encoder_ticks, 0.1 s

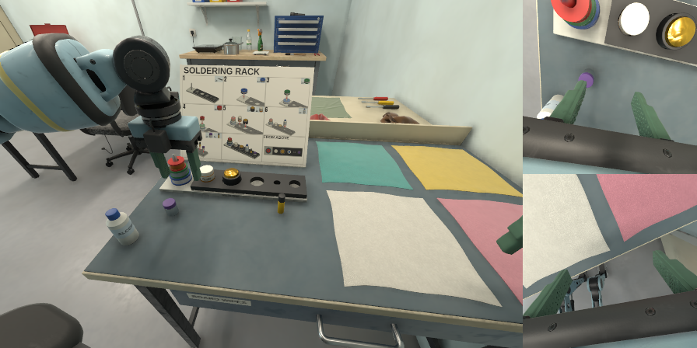R joints 125 53 -64 104 -84 115 -128, 505 -304 925, 0 0 -100, 0 -100 0, 110. L joints 143 59 -88 107 103 -102 63, 494 309 912, 1 0 -100, 22 -97 0, 62. Torso joints 255. Base. Head 20 38. Camera 241 30 1167, 74 27 -61, 34 -94 0
3474,2656,1324,3231,1093,3355,589,110,3671,2715,1043,3271,3218,887,2768,62,255,0,0,2048,2276,2478

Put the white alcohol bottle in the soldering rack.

3473,2656,1323,3232,1092,3355,589,110,3691,2802,1051,3357,3245,865,2775,62,255,0,0,2048,2277,2479
